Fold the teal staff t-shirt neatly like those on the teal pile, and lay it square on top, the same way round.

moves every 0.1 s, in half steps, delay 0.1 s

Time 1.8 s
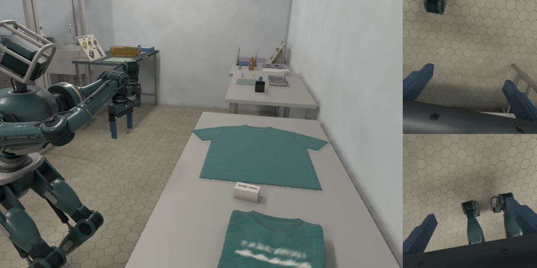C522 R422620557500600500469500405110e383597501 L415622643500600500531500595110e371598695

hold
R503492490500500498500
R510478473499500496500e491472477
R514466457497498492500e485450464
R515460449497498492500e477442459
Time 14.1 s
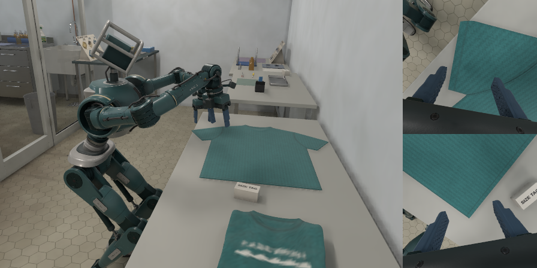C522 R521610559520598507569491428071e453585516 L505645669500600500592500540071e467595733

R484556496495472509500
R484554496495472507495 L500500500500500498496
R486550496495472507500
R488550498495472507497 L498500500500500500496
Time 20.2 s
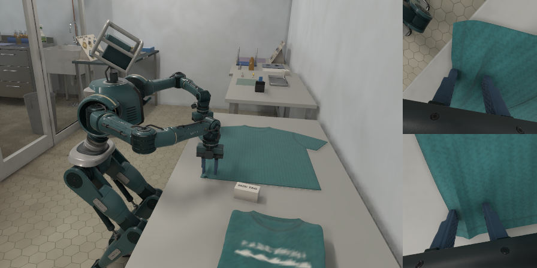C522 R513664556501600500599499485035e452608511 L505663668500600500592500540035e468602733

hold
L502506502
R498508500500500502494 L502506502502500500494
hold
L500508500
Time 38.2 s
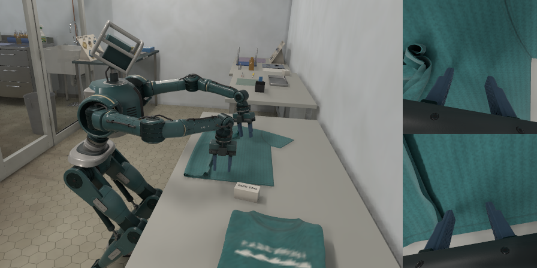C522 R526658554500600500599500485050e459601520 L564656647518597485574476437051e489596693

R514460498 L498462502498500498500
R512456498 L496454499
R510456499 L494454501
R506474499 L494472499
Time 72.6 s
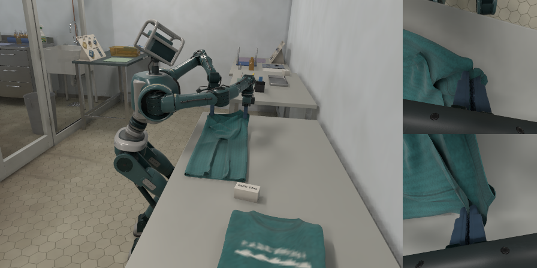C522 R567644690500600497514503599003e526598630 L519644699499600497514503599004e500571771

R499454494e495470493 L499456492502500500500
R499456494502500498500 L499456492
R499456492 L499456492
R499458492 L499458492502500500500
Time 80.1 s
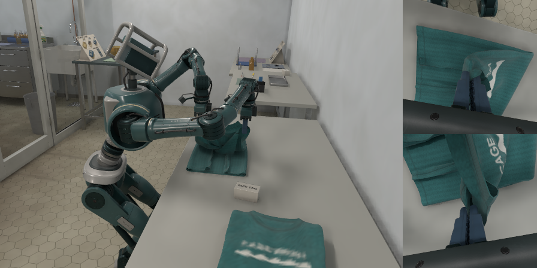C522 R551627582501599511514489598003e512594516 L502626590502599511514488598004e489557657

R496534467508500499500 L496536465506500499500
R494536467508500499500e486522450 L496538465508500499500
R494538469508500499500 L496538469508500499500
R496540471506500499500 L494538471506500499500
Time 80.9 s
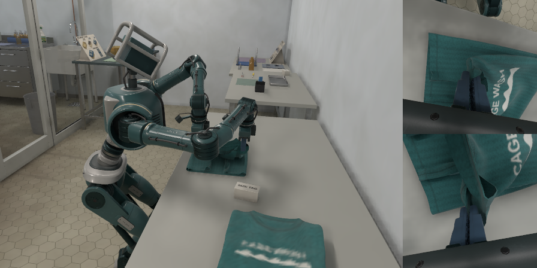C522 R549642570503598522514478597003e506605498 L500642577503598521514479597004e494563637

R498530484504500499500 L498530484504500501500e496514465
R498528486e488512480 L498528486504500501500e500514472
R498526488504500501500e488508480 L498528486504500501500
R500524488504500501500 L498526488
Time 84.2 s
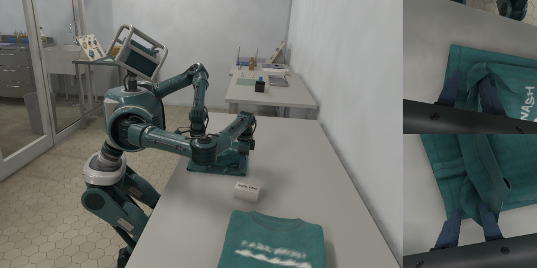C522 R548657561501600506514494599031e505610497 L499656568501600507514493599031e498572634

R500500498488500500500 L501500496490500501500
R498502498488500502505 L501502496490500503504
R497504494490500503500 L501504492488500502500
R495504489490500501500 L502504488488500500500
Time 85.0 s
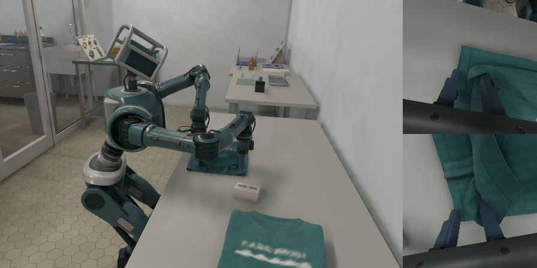C522 R547658558498599488514512598033e507608501 L499657564499599489514511598032e500575640

R494500483492500501500 L500502482492500503500e502506500
R494502481490500501500 L500502482492500501500
R494502481490500501500 L499500480490500501500
R494498481492500501500 L499500480490500501500
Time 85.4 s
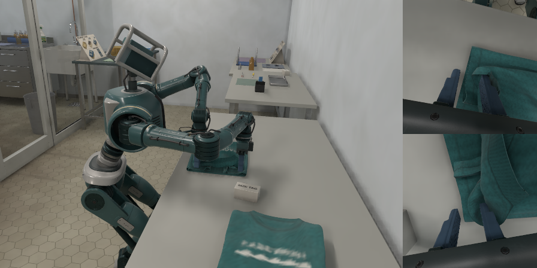C522 R545658554497598481513519597033e507607500 L499658560498598482514518597032e500576640

R495500479492500501500e497486494 L499500478490500501500
R495502477490500501500e497480496 L499500478492500501500e501500496
R495502477492500501500e497480496 L499500478492500501500e503510496
R495500479492500503500e497484496 L499502478492500501500
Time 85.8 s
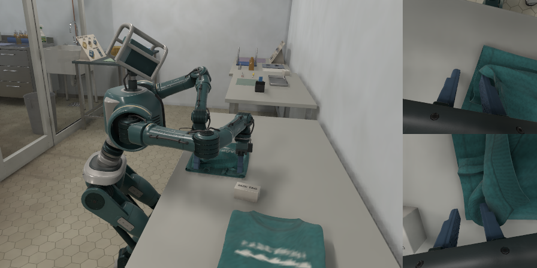C522 R544658550497597475513525596033e506604499 L499658556497597476514524596032e501578639

R495498479492500501500e497484496 L499500480492500501500
R495500477492500501500e497486496 L499500480492500501500
R495500477494500501500e495484491 L499498480494500501500
R497502479494500501500e497486496 L498500482494500501500
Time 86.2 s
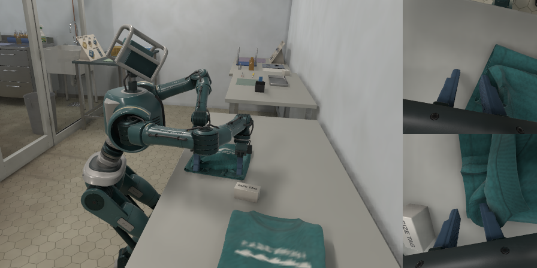C522 R543658545496595470513531594033e505601498 L498658551496595470513530594032e502580638

R496500483e497490496 L498500484
R496500485496500501500 L498502486496500501500
R498498488 L500498486
R499500490 L499500490
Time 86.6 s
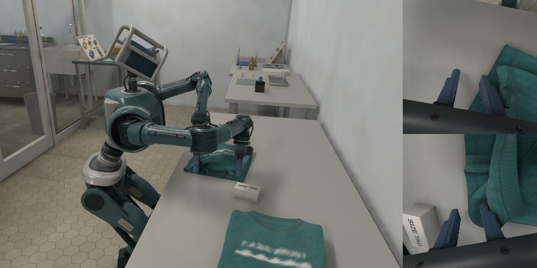C522 R542658542495594467513533593033e505599497 L498658548495594467513533593032e502581637

R499496492 L499496492
R499490494502500498500 L499490494502500498500
R501482496504500499500 L501482496504500499500
R501478496506500499500 L500478498506500499500
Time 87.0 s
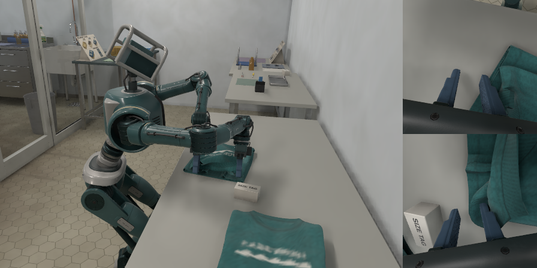C522 R542657540495594467513533593033e504599495 L498657546495594467513533594032e502581635

R502476500508500499500 L500476502508500499500
R501474506510500499500 L499474506510500499500
R504470513514500498500 L500468512514500498500
R508466519518502498500 L502464518519500496500
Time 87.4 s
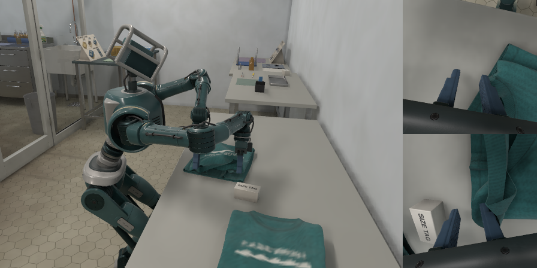C522 R542651541497596474513526596032e502597492 L498651547496597474514526596032e499577633

R509460527522502499500 L503460525523500497500e482466486
R508460529523500497500 L501462524522500499500e482466486
R506474519 L500474516514500498500e489480491
R501494506504500499500 Le496494497
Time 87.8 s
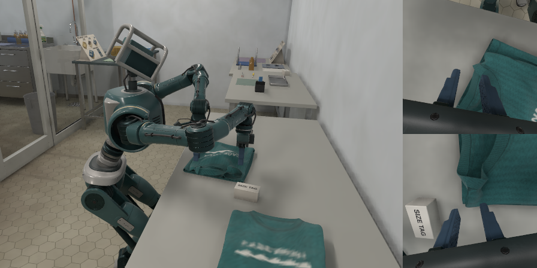C522 R544644545498599488514512598032e501595491 L498644551498599488514512598032e497571631

L502500502
hold
R500500500
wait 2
L502502500
hold
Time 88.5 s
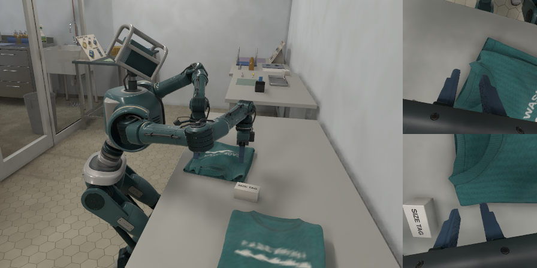C522 R544643546499599490514511598032e501595491 L498642552499599490514510598032e496571631

hold
hold
R500504502502502502503 L501504504502502502504
R500510502504504503509 L501510510504504503509
R499514504504506503500 L500514514504506503500
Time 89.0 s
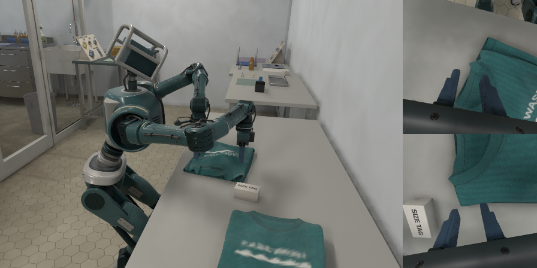C522 R544643547498600490515510598040e501596491 L499643553498600491515509598036e497571631

R499516504504508503506 L500516518504508503507
R501518506506508503500 L501518520506508503500
R501520506508508503507 L501518520505508505507
R499520506505510505500 L501520520505508505500
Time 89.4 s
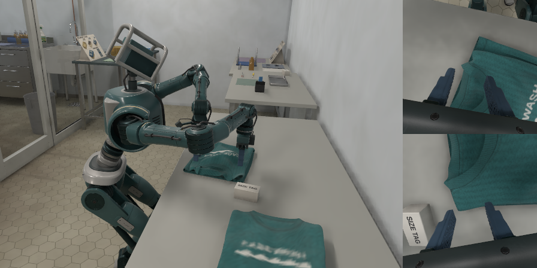C522 R544647547496600493519507598048e501598491 L499646556496600494519507598048e498573632

R499520508505510505506 L501520522506510503506
R499520508506508503500 L501520522508510503500
R499518506506508503506 L501520520505508505506
R499518506506508503500 L499518520505508505500
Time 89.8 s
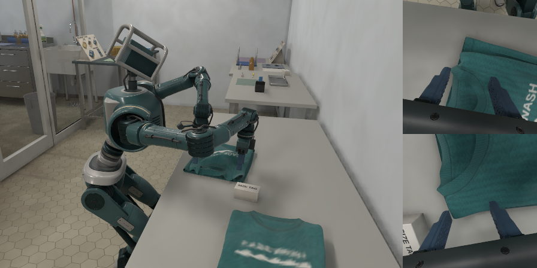C522 R544651549493600498526504597061e501600491 L499651561493600499526503597061e499576634

R501518506506508503503 L501516520506508503503
R499514504506506503500 L502514516504506503500
R500510502504506503500 L500512512504504503500
R500506502
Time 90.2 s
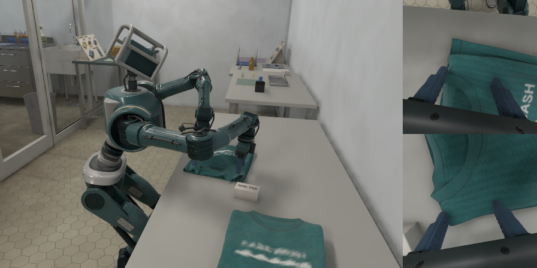C522 R544654550490599503531500595070e501603490 L499654565490599503531501595070e501578635

L500502502
hold
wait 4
L500498500
hold
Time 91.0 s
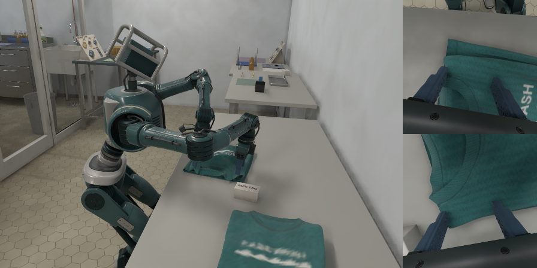C522 R544655550490599504533500595070e501603490 L499655566490599504532500595070e501579635

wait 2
R500502500 L498502500
R500506500 L498506500
R500508500 L498508500500502500500
R500510500 L500508500
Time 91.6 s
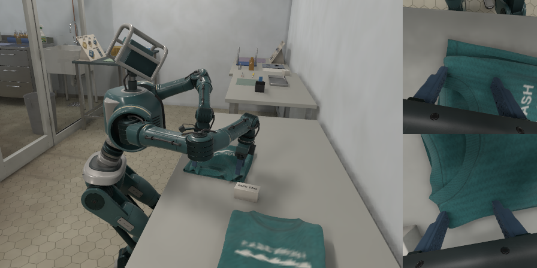C522 R544656550490599504533500595070e501604490 L499656566490599504532500595070e501579635

R500508500 L500508500
R498508500 L500508500
R498508500 L498508500
R500510500 L498508500
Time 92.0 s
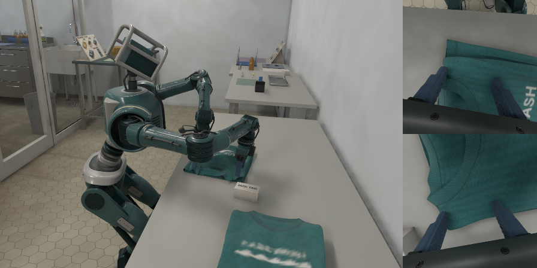C522 R544658550490599504533500595070e501605490 L499657565490599504533500595070e501580635

R500510500 L500508500
R500508502 L500508500
R498508502 L500508502
R498508500 L498508502
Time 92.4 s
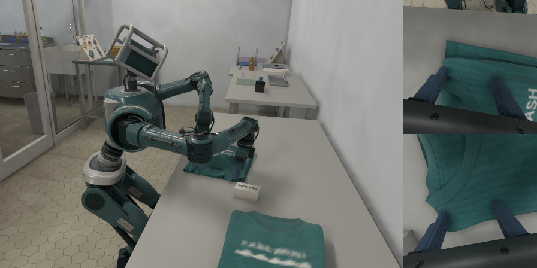C522 R544659550490599504533500595070e501605490 L499659565490599504533500595070e502581635

R500510500 L500508500
R500510500 L500508500
R498508500 L500508500
R498508500 L498508500
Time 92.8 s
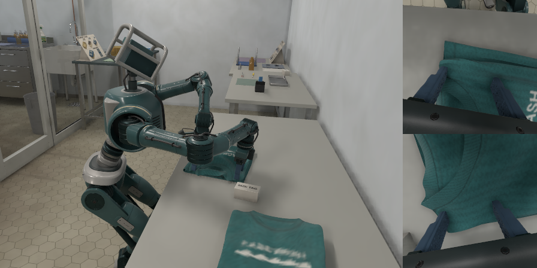C522 R543661551490599504533500595070e501606490 L499661566490599504533500595070e502582635

R500508500 L498508500
R500508500 L498508500
R498508500 L500508500
hold
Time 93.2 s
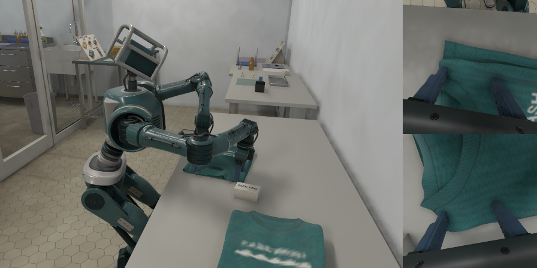C522 R543662551490599504533500595070e501606490 L499662566490599504533500595070e502582634

hold
R498508500 L498506500
R498510500
hold
L500508500
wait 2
R498508500500500502495 L498506502500500500495
hold
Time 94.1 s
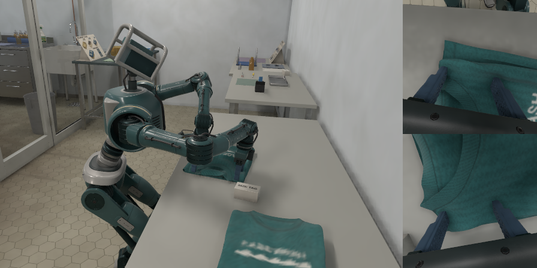C522 R543662551491599504533499595070e501607490 L499662566490599504533499595070e502582634

R500510502500500502490 L500508502500500502490
L501508504
R500508502500500502496 L501506504500500502496
R502508502 L501508504
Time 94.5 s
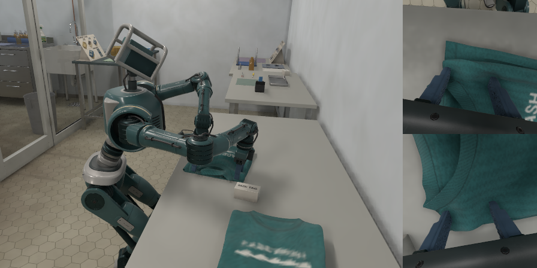C522 R543662551490599504533499594060e501607490 L499662566490599504533500595060e502582635

R502510502500500500495 L501508504500500500495
R499510504
R500510502500500502495 L501508504500500500494
R502510502
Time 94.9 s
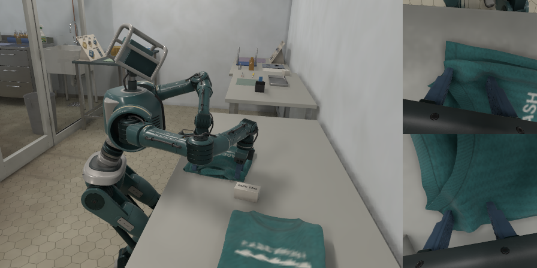C522 R543662552491599504533499594049e502607491 L499662567490599504532500595049e502582635

R502510502500500502494 L501508504500500502495
R502510502 L501508504
R500510502498500500495 L501508504500500502494
R500510502 L501508506
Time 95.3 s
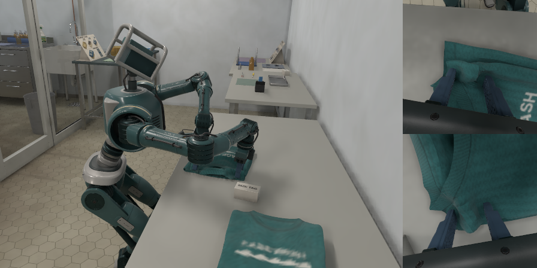C522 R544662552490599504533499594043e502607491 L499662567490599503532500595044e502582636

R502510502500500502494 L501508506500500500494
R502510502
R502510502500500500494 L501508504502500500494
R502510502 L501508504
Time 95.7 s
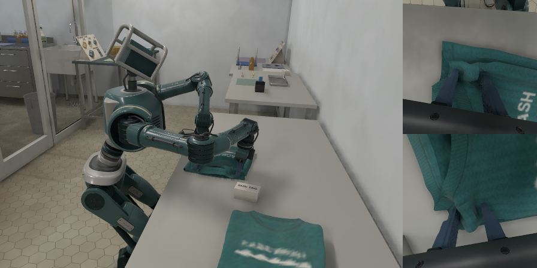C522 R544662553490599504533499594035e503607492 L499662568490599503532500595035e502582637

R502510502498500500494 L501508506502500502494
R502510502
R502510502500500502494 L503508506500500500494
hold
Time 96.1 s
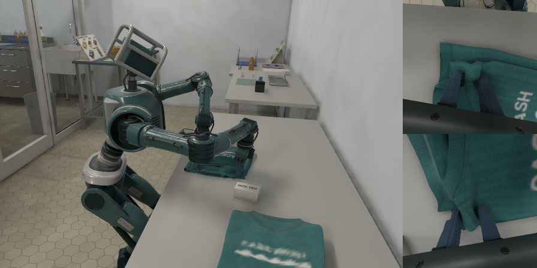C522 R544662554491599504533499594027e503607492 L499662568490599503532500595027e502582637

R502510500500500502492 L503508506502500500493
R502510502
R502510502498500500492 L501510506502500502494
R502510502 L501508506
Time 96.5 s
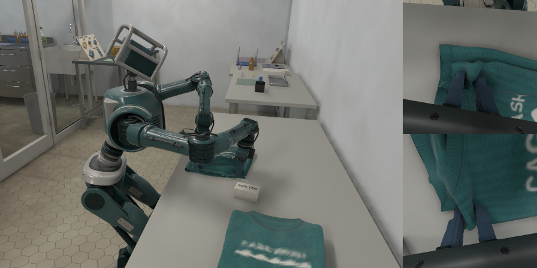C522 R544662554490599504533499595017e503607493 L500662569490599503532500595015e503582638

R502510502500500500492 L501508508502500500494
R502510502
R502510502 L501510506502500500494
L501508506502500502494
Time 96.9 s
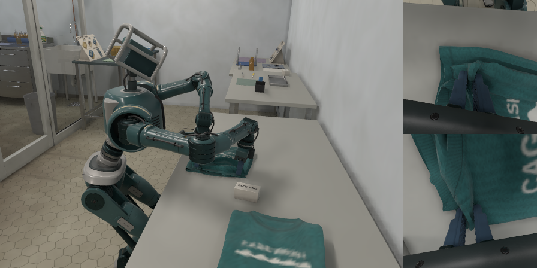C522 R544662555490599504533499594014e503607493 L500662569490599503532500595012e503582638

R502510502500500500493 L501508504
hold
hold
hold
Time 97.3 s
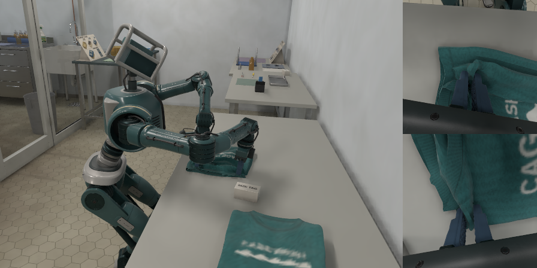C522 R544662555490599504533499594013e503607493 L500662569490599503532500595008e503582638

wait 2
L501508504500502500507
L501506504500502500513
L500504502502504500500
L500500500502504500507
L500498500
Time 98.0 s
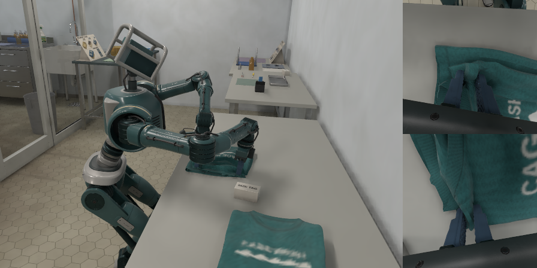C522 R544662555490599504533499594013e503607493 L500662570490599504535500594025e503582638

L500496502500504500509
L500492502
L502490500500504500511
L502488500
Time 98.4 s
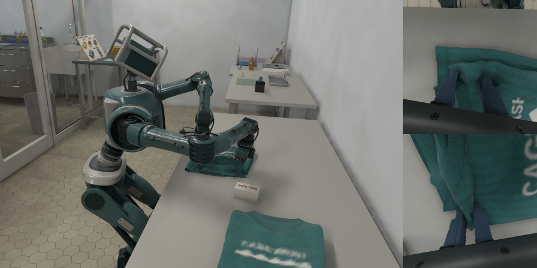C522 R544662555490599504533499594013e503607493 L500660570491599504536500593037e502581639

L502490500500502502515
L500490500500504500500
L500492498500504500514
L502494498500504500500
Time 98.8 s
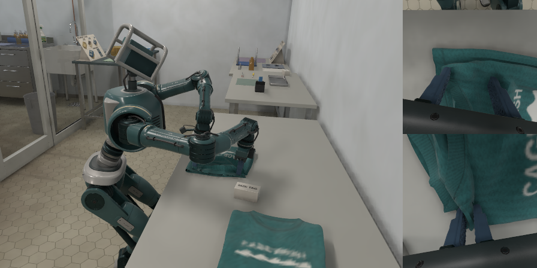C522 R545662555490599504533499594013e503607493 L500658570491599504539500592064e502580639

L502496498
L500498500500502500500
hold
hold
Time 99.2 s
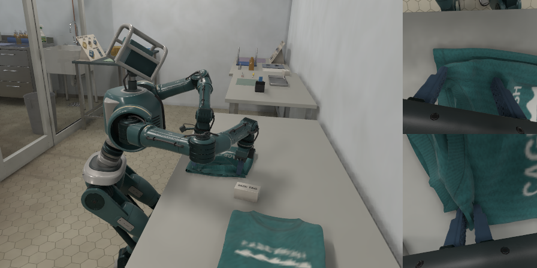C522 R545662555490599504533499594013e503607493 L500657570491599504541500591070e502580639

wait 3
L502502498
hold
L502502500
hold
hold
L498502498502506500503
